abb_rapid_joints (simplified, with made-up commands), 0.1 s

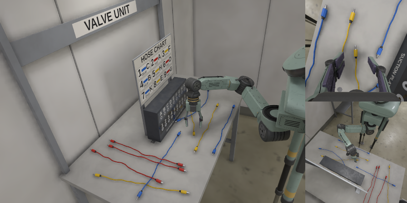R joints 61 97 -69 112 114 -99 -53, 639 7 73, -6 19 -98, 94 33 0, 66. Torso joints 589. Base. Camera 267 990 934, 46 -70 -54, -87 -48 -11
MoveAbsJ [61.3,97.2,-69.3,111.8,114.4,-99.4,-53.2], v10, fine, tool0;
g_MoveTo 65.9;
Set_torso [589.3];
Set_base [0.0,0.0,0.0];

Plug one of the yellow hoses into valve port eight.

MoveAbsJ [61.9,96.0,-71.3,112.8,112.8,-98.1,-54.6], v100, fine, tool0;
g_MoveTo 25.8;
